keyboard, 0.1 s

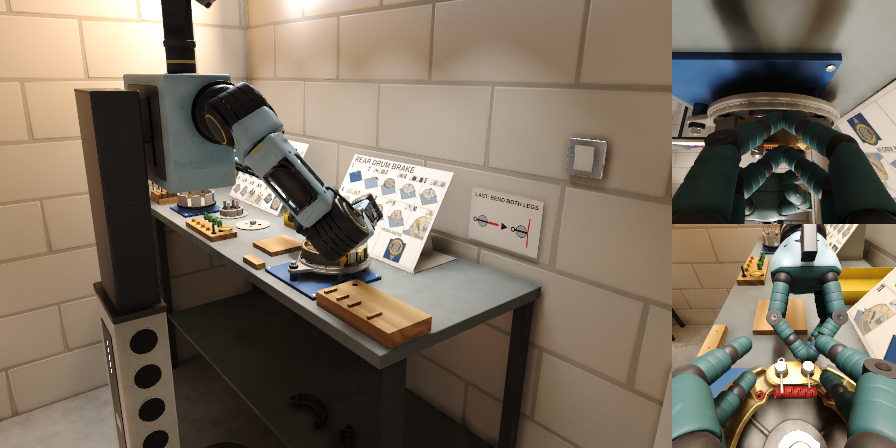R -48 413 1332, -55 43 72, 80 0 60, 54, tips 19 -35 131, 19 35 131, -19 42 131, -19 -34 131. L -53 444 1381, 46 64 -61, 80 0 60, 0, tips 19 4 131, 19 -6 131, -19 -6 130, -19 5 131. Base. Camera 527, 0 29 96, 100 0 0

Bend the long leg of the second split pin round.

R> a1 w1 middle 0 -1 0
